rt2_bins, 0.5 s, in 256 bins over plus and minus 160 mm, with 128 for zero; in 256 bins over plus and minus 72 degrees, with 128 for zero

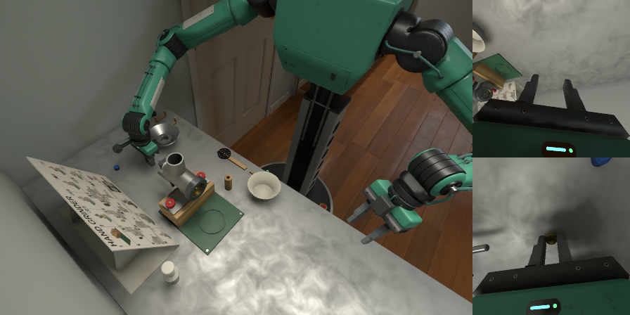R 582 -393 12, 0 0 -100, 0 -100 0, 21. L 482 355 263, 40 -22 -89, 53 85 3, 46. Base. Camera 889 293 864, -50 -39 -77, -64 77 2

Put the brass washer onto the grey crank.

0 154 139 168 157 137 99 255 128 128 128 128 128 128 148 128 128 128
